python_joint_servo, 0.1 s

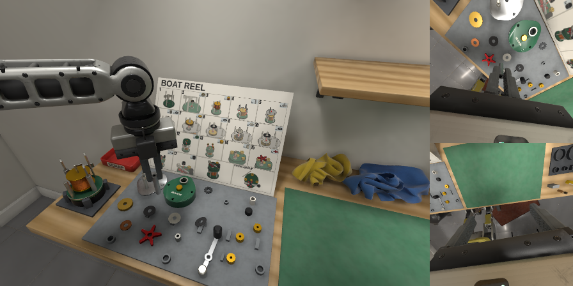R joints 132 64 -98 100 -66 115 -140, 370 -330 363, 0 0 -100, 0 -100 0, 110. L joints 105 53 -104 110 98 -85 87, 419 224 161, 0 0 -100, 53 -85 0, 11. Torso joints 418. Base. Head 13 36. Camera 125 20 481, 79 18 -58, 23 -97 0
right.servo_j([2.298, 1.123, -1.715, 1.751, -1.149, 2.011, -2.441])
right.gripper.move(0.110)
left.servo_j([1.828, 0.929, -1.813, 1.911, 1.709, -1.486, 1.520])
left.gripper.move(0.011)
torso.move(0.418)
base.move(0.000, 0.000, 0.000)
head.move(0.229, 0.621)

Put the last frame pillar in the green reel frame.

right.servo_j([2.299, 1.122, -1.714, 1.750, -1.149, 2.012, -2.441])
left.servo_j([1.862, 1.015, -1.822, 1.832, 1.722, -1.529, 1.304])
left.gripper.move(0.000)
